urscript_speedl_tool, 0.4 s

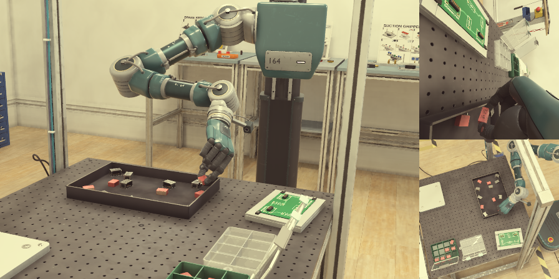R 1 403 1174, -51 82 -25, 43 0 -90, 9, tips 15 31 124, 16 65 125, 6 45 63, -10 41 57, -22 41 51. Base. Camera 1205, 1 26 97, 100 -3 0

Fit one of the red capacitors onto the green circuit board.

speedl(in_tool([0.114, 0.096, -0.086, 0.27, 0.94, 0.65]), a=5)
rq_move(255)
set_thumb([0.000, 0.000, 0.000])
set_index([0.000, 0.000, 0.000])
set_middle([0.000, 0.000, 0.000])
set_ring([-0.002, 0.004, -0.002])
set_little([0.000, 0.000, 0.000])
set_base([0.000, 0.000, 0.000])
